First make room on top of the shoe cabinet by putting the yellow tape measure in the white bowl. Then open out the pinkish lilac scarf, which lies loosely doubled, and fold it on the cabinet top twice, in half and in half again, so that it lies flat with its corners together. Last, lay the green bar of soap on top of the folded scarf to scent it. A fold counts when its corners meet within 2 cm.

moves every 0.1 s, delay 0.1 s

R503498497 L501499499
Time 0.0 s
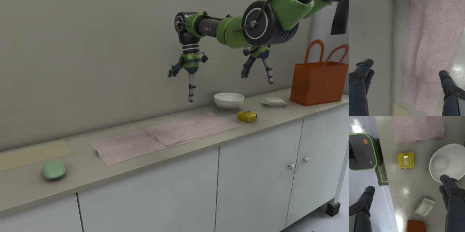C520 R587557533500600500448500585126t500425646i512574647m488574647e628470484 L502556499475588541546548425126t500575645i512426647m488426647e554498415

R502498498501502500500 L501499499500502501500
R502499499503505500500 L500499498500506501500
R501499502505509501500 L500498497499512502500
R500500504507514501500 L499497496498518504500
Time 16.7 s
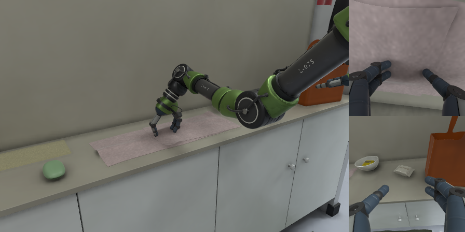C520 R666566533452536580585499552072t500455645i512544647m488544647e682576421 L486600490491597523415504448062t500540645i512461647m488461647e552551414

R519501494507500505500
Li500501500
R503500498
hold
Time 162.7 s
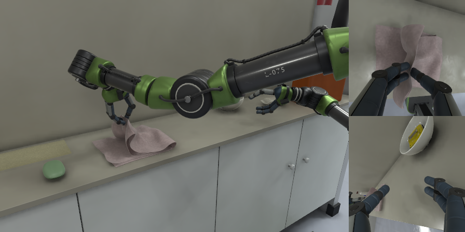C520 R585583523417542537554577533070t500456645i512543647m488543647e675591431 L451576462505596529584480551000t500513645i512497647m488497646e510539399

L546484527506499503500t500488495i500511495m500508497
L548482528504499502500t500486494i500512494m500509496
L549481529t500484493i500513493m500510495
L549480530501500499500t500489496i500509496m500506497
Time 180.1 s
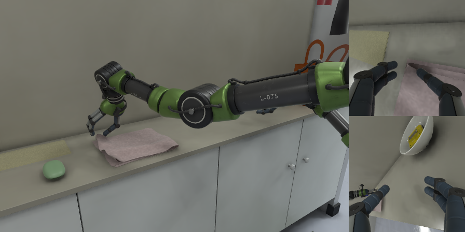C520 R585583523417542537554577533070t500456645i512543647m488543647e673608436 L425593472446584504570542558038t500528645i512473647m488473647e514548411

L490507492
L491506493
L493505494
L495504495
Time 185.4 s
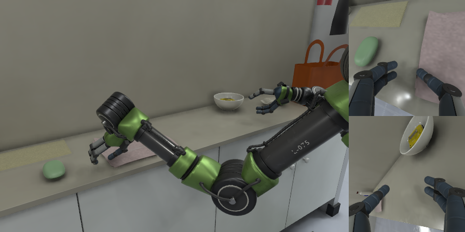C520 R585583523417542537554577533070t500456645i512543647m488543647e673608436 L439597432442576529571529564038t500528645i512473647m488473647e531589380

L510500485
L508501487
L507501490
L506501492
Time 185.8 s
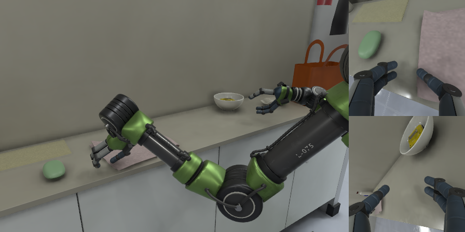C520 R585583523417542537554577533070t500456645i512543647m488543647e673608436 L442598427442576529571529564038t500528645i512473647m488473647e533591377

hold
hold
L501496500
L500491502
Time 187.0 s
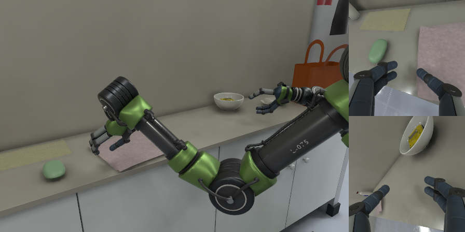C520 R585583523417542537554577533070t500456645i512543647m488543647e673608436 L442587429442576529571529564038t500528645i512473647m488473647e529588379

hold
L493494498502500498500t500504500i500496500m500496500
L483488497504500494500t500513500i500487500m500487500
L468480495506500490500t500521500i500479500m500479500
L455476493508501486500t500518500
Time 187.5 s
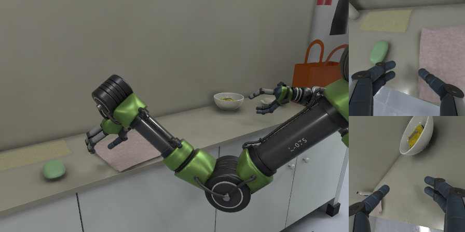C520 R585583523417542537554578533070t500456645i512543647m488543647e673608436 L439585428445578530572525565051t500535645i512467647m488467647e527586379

L445478491509501485500m500488500
L442484489509501486500
L451491490508500489500
L463496492507500493500i500499500
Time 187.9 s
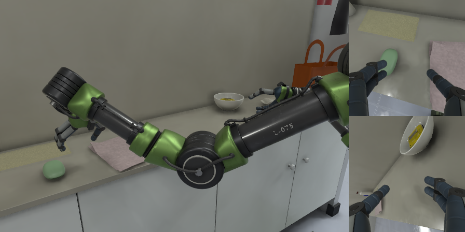C520 R585583523417542537554577533070t500456645i512543647m488543647e673608436 L421579426459583539575507565080t500549645i512452647m488452647e510568377

L479498495
L490499497502499499500
hold
hold
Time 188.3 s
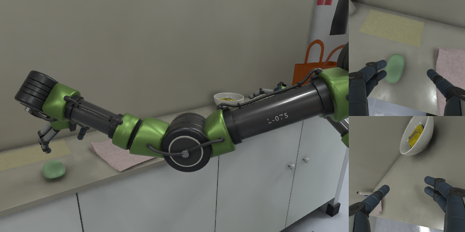C520 R585583523417542537554577533070t500456645i512543647m488543647e673608436 L413579425463583542575500566081t500550645i512452647m488451647e503556375

hold
hold
L507501510497500502500
L512503522493500504500
L518507537489500507500
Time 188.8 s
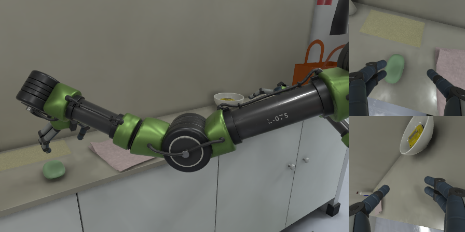C520 R585583523417542537554577533070t500456645i512543647m488543647e673608436 L414579426462583541575502566081t500550645i512452647m488451647e503557375

L522509546486499509500
L525510551484499510500
L526511552484499510500
L523513548485499510500
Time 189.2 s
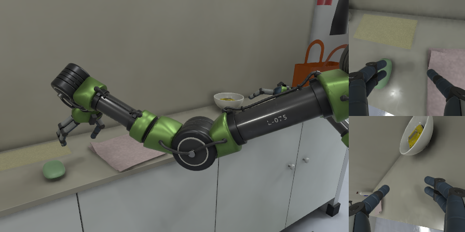C520 R585584523417542537554577533070t500456645i512543647m488543647e673608436 L420583440454584527574519565081t500550645i512452647m488451647e509562385

L520517541488499508500
L513521528492499505500
L507525517
L501523509
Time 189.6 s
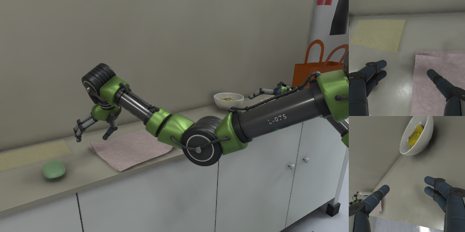C520 R585584523417542537554577533070t500456645i512543647m488543647e673608436 L426589453447583516571533562081t500550645i512452647m488451647e515566396

L498517505
L496510505
L495504505
L493500506
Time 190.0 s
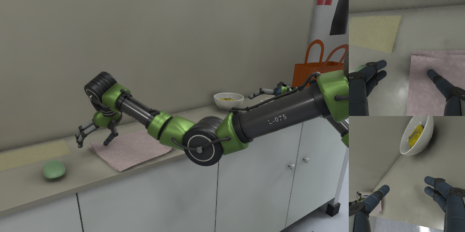C520 R585583523417542537554577533070t500456645i512543647m488543647e673608436 L425595455447583515570534562081t500550645i512452647m488451647e516567397

L493499506
L493499506
L494499505
L497498503
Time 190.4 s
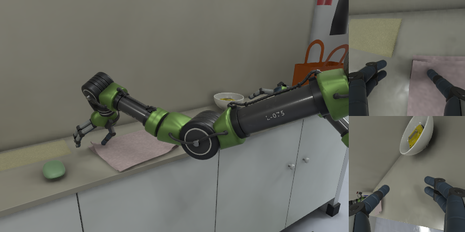C520 R585583523417542537554577533070t500456645i512543647m488543647e673608436 L422595457447583515570534562081t500550645i512452647m488451647e514563398

hold
hold
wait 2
L502500500
L503501500
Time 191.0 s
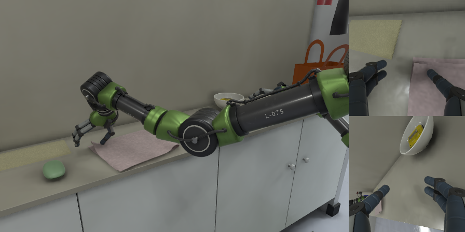C520 R585583523417542537554577533070t500456645i512543647m488543647e673608436 L421595458447583515571534562081t500550645i512452647m488451647e514561399

L503501501
L502501502
L500501503t500501500
L498500503
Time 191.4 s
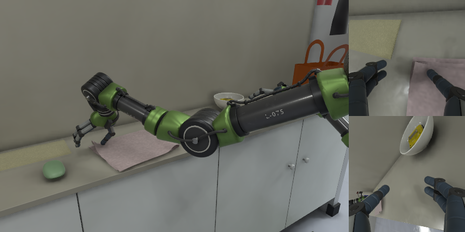C520 R585583523417542537554577533070t500456645i512543647m488543647e673608436 L422596458447583515570534562081t500549645i512452647m488451647e514562399

L497500503
L496500504
L497500504
L497500503
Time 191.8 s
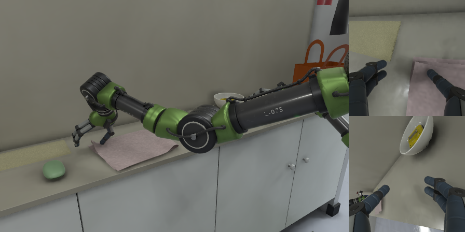C520 R585583523417542537554577533070t500456645i512543647m488543647e673608436 L420596459447583516571533562081t500550645i512452647m488451647e513560400

hold
hold
Lt500502501
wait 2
L501500500t500501500
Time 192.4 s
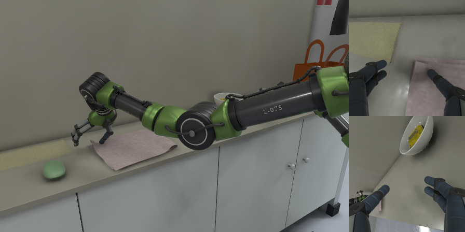C520 R585583523417542537554577533070t500456645i512543647m488543647e673608436 L420595460447583516571533562082t500550646i512452647m488451647e512558400

L500497500
L498492500
L495485500
L492479499
L489478498t500500499
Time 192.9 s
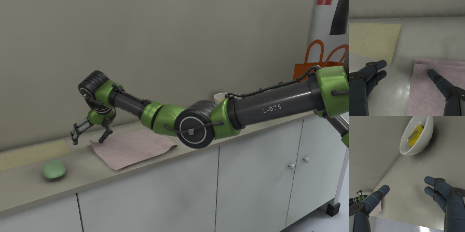C520 R585584523417542537554577533070t500456645i512543647m488543647e673608436 L419594460447583516571534562082t500551646i512452647m488451647e511556400

L484483497t500499500
L483491497
L486499497
L491506497
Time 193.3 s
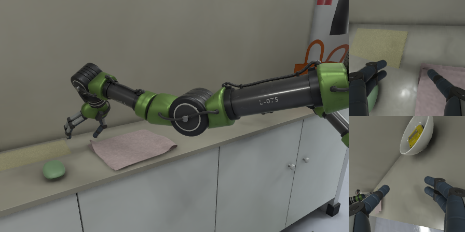C520 R585583523417542537554577533070t500456645i512543647m488543647e673608436 L414589460447583515570534562082t500550646i512452647m488451647e508547401

L494510496
L496511497
L498510497
L499508498
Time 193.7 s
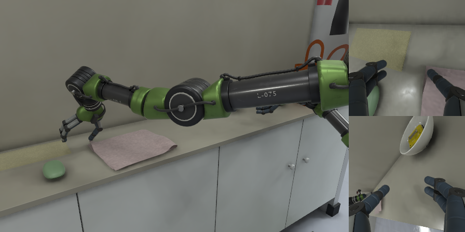C520 R585583523417542537554577533070t500456645i512543647m488543647e673608436 L410592459447583515571534562081t500550646i512452647m488451647e505542401

L500507499
L500506499
L501504499
L501503499
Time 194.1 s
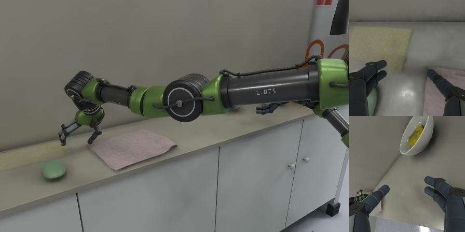C520 R585583523417542537554577533070t500456645i512543647m488543647e673608436 L409595459447583515571534562081t500550646i512452647m488451647e505539401

hold
hold
hold
hold
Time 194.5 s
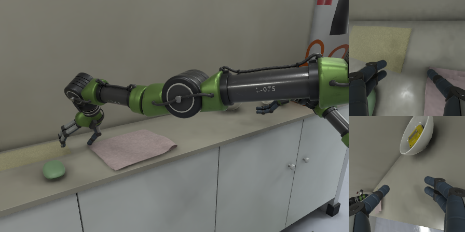C520 R585583523417542537554577533070t500456645i512543647m488543647e673608436 L409596459447583516571534562081t500550646i512452647m488451647e504537401

L502496499
L503492498t500500499
L503487498
L504483497
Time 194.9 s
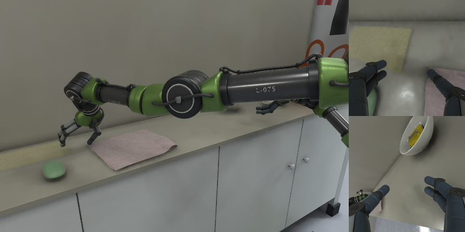C520 R585584523417542537554577533070t500456645i512543647m488543647e673608436 L409595459447583516571534562081t500550646i512452647m488451647e504537401

L506477493
L509473488
L510473485
L509476486
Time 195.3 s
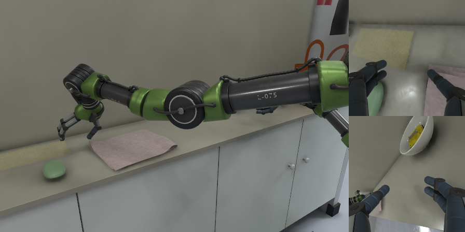C520 R585583523417542537554577533070t500456645i512543647m488543647e673608436 L410588456446583516570534562081t500550645i512452647m488451647e505543400

L507483490
hold
hold
hold
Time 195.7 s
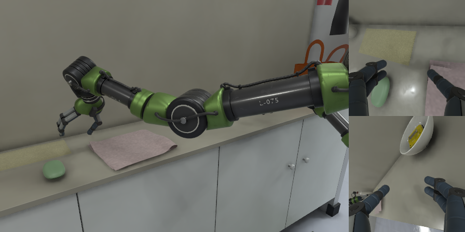C520 R585583523417542537554577533070t500456645i512543647m488543647e673608436 L412583453446583516571534562081t500550645i512452647m488451647e506548398

hold
L504499502501494499500t500495501i500504500m500504500
L507501505502487498500t500487501i500511500m500511500
L511502509503476496500i500511500m500511500
L514504513504468495500t500488500i500512500m500512500
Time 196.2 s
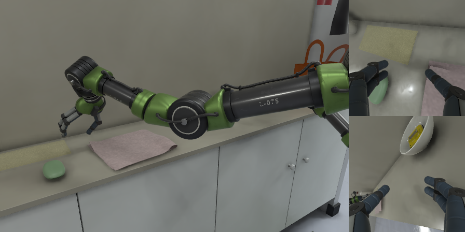C520 R585583523417542537554577533070t500456645i512543647m488543647e673608436 L413583454447584512565532568069t500543646i512457647m488457647e507549398

L516504515505463494500t500498500i500502500m500502500
L517505515506460493500t500493498i500506499m500506499
L517505515506460493500t500499500i500501500m500501500
L517504515506460493500t500493499i500506499m500506499
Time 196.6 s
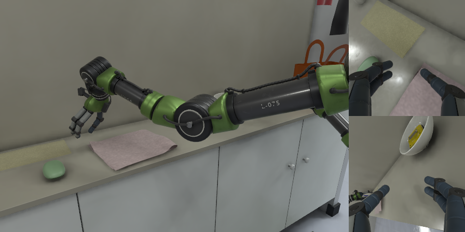C520 R585583523417542537554577533070t500456645i512543647m488543647e673608436 L418585458452587495534524591053t500535645i512465647m488464647e511553403

L516504515506460493500t500500501i500503500m500503500
L516504515506460493500t500495499i500504499m500504499
L516504515506459493500t500501500i500500501m500501500
L516505515506460493500t500501500
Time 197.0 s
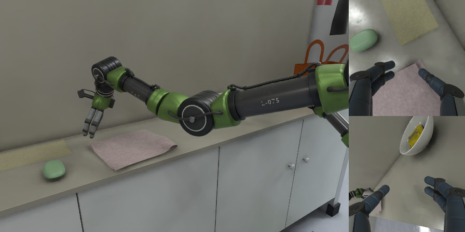C520 R585583523417542537554577533070t500456645i512543647m488543647e673608436 L422587462463591483497517598047t500532645i512468646m488468646e514552408

L515508513505465494500i500499501
L513512512504472496500
L510518509502482497500
L507521507501490499500
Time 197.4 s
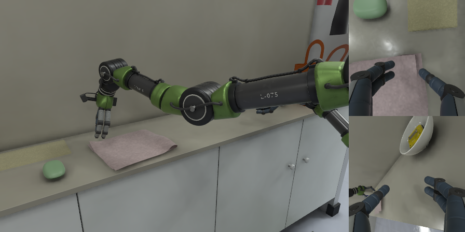C520 R585583523417542537554577533070t500456645i512543647m488543647e673608436 L427591467480595476456514589048t500533645i512468647m488468646e515547413

L505521504
L503518502
L502514500
L502509500
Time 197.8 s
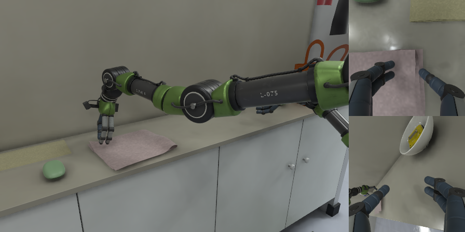C520 R585583523417542537554577533070t500456645i512543647m488543647e673608436 L429598469482595475451514586048t500533645i512468647m488468646e516546415

L502505499
hold
hold
hold
L502501499501500500500
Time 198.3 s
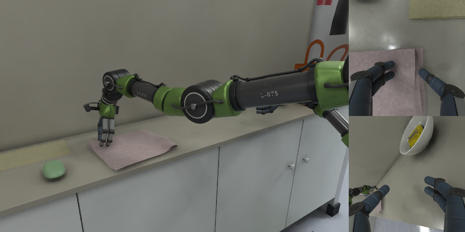C520 R585583523417542537554577533070t500456645i512543647m488543647e673608436 L429599469482595475451513586047t500532645i512468647m488468646e516547415

L502501498502500501500i500501499
L501501499502501501500t500497500i500504499m500503500
L501500500501502500500t500492498i500507498m500506499
L500500501t500487497i500510498m500510498
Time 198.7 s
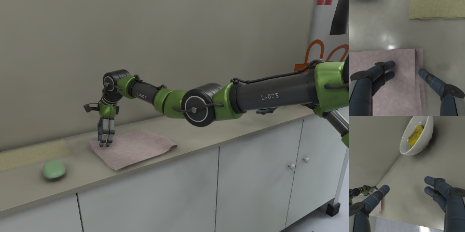C520 R585583523417542537554577533070t500456645i512543647m488543647e673608436 L429600469481595477451511587046t500532645i512469646m488469646e517549414

L500500501499502499500t500484496i500513498m500513498
L499499502498502499500t500487497i500511498m500512498
L499498502498502499500t500492499
Lt500500502i500501501m500502501
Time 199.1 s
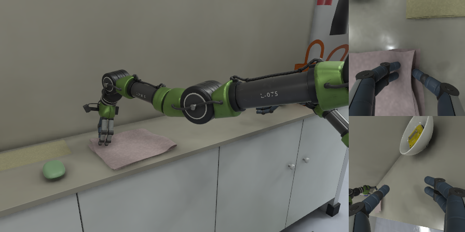C520 R585583523417542537554577533070t500456645i512543647m488543647e673608436 L428600470481595477453512588020t500517642i512481644m488479645e516546415

Lt500504503i500498502m500499501
hold
Lt500502501i500500501m500500501
hold
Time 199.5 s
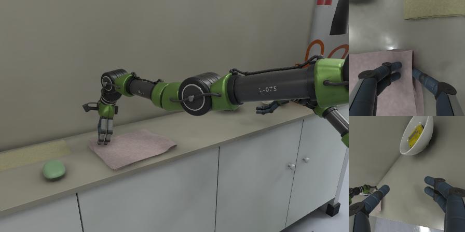C520 R585583523417542537554577533070t500456645i512543647m488543647e673608436 L427600470482595476454514588020t500518644i512481646m488481645e515541416

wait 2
L502497500t500501501i500499501m500499501
L501494501
L500489502t500503501i500497501m500497501
L499484502t500507500i500494500m500494500
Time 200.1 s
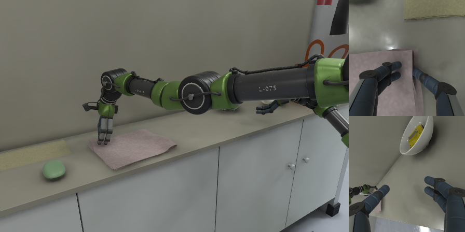C520 R585583523417542537554577533070t500456645i512543647m488543647e673608436 L427599471482595476454514588022t500520645i512481647m488481646e514541416

L500477501t500509500i500491500m500492500
L501472498m500493500
L502470495
L502472493
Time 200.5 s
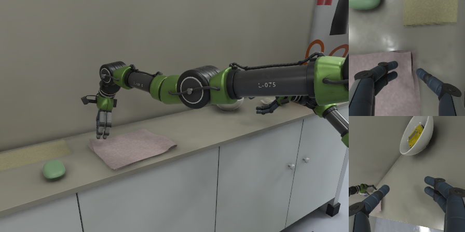C520 R585583523417542537554577533070t500456645i512543647m488543647e673608436 L427592471482595476454514588038t500528645i512473647m488473646e514537416

L503480493
hold
hold
hold
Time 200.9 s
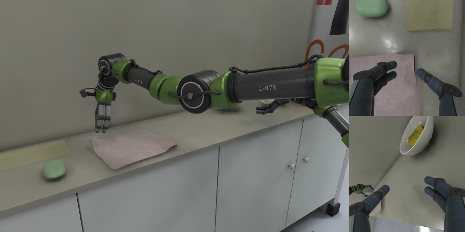C520 R585583523417542537554577533070t500456645i512543647m488543647e673608436 L427586470482595476454513588039t500529645i512472647m488472647e514540415

hold
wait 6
L501500502505500500500
L501501505511500500500
L500503508518500500500
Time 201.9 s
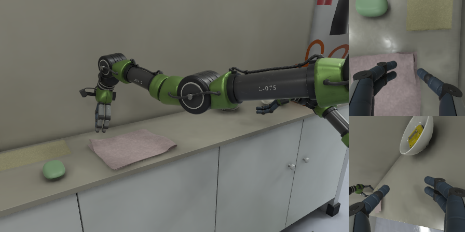C520 R585583523417542537554577533070t500456645i512543647m488543647e673608436 L427586470482596478454512588040t500529645i512472647m488472647e514540415

L500505511522500500500
L500505512524500500500
L500506512525500499500
L500506513526500499500
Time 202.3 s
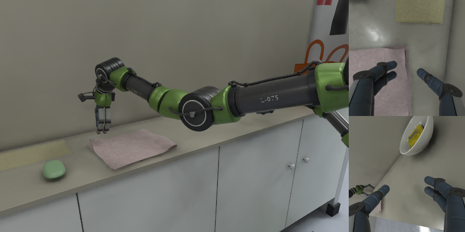C520 R585583523417542537554577533070t500456645i512543647m488543647e673608436 L426588475482598501454491588040t500529645i512472647m488472647e515550411

L500507512525500499500
L499510508519500500500
L498513503513500500500
L495515499
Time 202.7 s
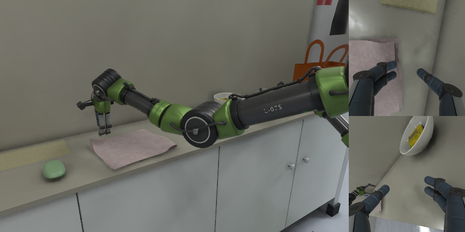C520 R585583523417542537554577533070t500456645i512543647m488543647e673608436 L426591479483595526454469583040t500529645i512472647m488472647e516559405

L493514496
L491510493
L489505491
L488501490
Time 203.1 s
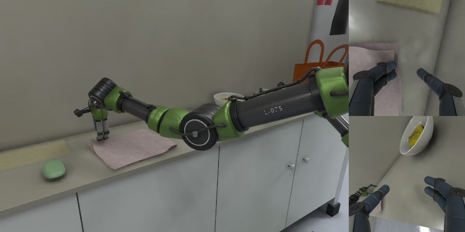C520 R585583523417542537554577533070t500456645i512543647m488543647e673608436 L423596478484594530454466582040t500529645i512472647m488472647e515560403

L487499490
L489500491
L491501492
L493501495
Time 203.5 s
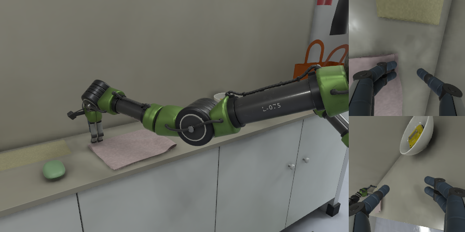C520 R585583523417542537554577533070t500456645i512543647m488543647e673608436 L419597475484594530454466582040t500529645i512472647m488472647e512556402

L495501496
hold
hold
L502498499
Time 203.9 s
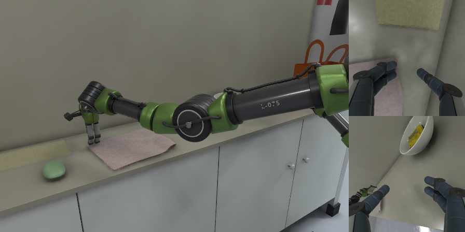C520 R585583523417542537554577533070t500456645i512543647m488543647e673608436 L417597474484594530454466582040t500529645i512472647m488472646e510553402

L502497499
L502492499
L502486499
L504478498
